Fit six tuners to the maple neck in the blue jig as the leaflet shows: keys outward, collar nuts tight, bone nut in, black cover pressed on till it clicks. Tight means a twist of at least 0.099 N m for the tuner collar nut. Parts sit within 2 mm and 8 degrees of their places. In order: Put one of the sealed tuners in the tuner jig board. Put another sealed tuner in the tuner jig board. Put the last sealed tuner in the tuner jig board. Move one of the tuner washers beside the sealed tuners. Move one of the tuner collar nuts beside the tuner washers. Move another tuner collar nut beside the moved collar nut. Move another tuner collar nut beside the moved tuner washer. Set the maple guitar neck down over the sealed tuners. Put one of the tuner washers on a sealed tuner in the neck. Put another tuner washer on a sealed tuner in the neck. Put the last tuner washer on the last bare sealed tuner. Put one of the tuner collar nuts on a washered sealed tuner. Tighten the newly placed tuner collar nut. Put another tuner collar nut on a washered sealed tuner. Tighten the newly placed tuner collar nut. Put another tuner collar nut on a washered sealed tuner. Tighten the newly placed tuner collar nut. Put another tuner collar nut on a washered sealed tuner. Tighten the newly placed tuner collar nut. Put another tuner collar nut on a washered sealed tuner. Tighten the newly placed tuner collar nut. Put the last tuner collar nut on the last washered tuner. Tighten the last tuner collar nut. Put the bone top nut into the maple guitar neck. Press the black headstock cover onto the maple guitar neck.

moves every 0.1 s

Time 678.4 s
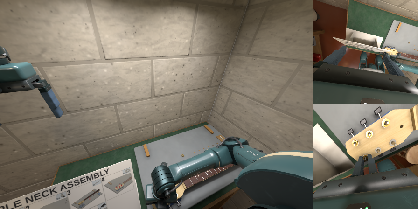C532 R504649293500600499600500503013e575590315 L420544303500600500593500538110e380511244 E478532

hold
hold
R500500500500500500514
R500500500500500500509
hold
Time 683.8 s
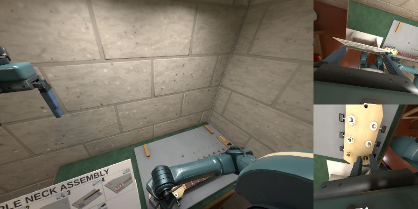C532 R504649294500600499575500434024e577596309 L420544303500600500593500538110e380511244 E478532

R501500499501457501497
R501500500501452501500
R500500500501452500500
R500500500501460500500
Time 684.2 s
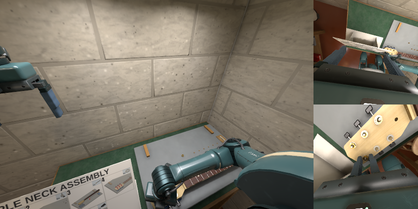C532 R504649293499600499600501492021e576590315 L420544303500600500593500538110e380511244 E478532

R500500500501470500500
R501500500500484500500
hold
hold
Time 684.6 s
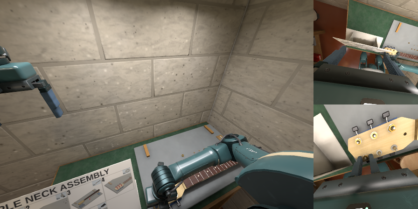C532 R504649293499600499598501520021e575588317 L420544303500600500593500538110e380511244 E478532

R500500500500500500500
hold
R500500500500501500479
R500500500500508500500
R500500500500517500500
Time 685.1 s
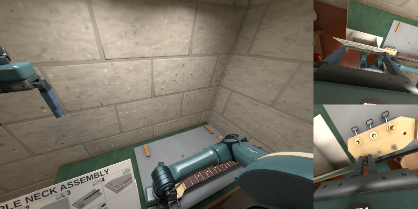C532 R504649293499600499599501516013e575588316 L420544303500600500593500538110e380511244 E478532

R500500500499523500500
R500500500500500500500
hold
hold
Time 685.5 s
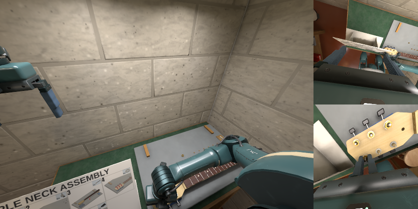C532 R504649293499600499600501509013e575588316 L420544303500600500593500538110e380511244 E478532

hold
hold
R500500500500500500515
R500500500500500500509
hold
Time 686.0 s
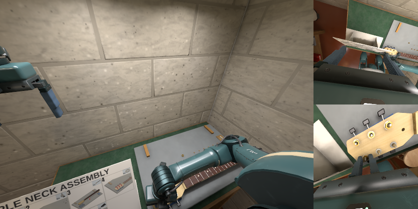C532 R504649293499600499600501510022e575588316 L420544303500600500593500538110e380511244 E478532

hold
hold
hold
R500500500500508500478
R500500500500517500500
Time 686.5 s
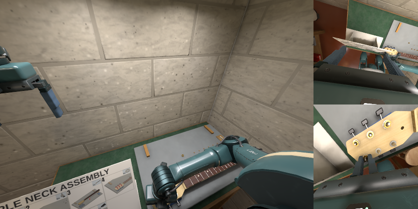C532 R504649293499600500600501502014e575589316 L420544303500600500593500538110e380511244 E478532

R500500500499523500500
R500500500499525500500
R500500500500517500500
hold
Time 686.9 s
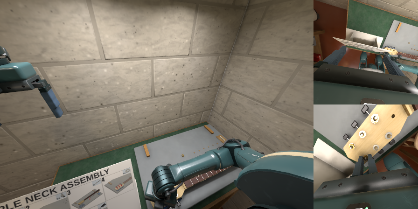C532 R504649293499600500597501475014e576591313 L420544303500600500593500538110e380511244 E478532

hold
R500500500500500500514
R500500500500500500508
hold
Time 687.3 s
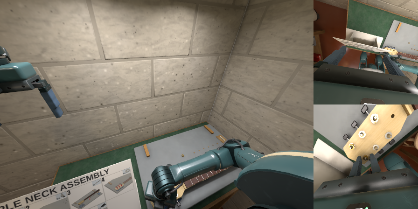C532 R504649293499600500597501475022e576591313 L420544303500600500593500538110e380511244 E478532

hold
hold
hold
R500494500
R501487501
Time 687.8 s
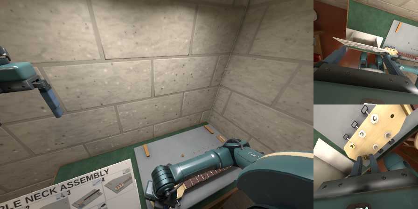C532 R504648293499600500597501475022e576591314 L420544303500600500593500538110e380511244 E478532

R505480507500501500500
R510478515500501500504
R518481528500502500500
R525487539500503499497
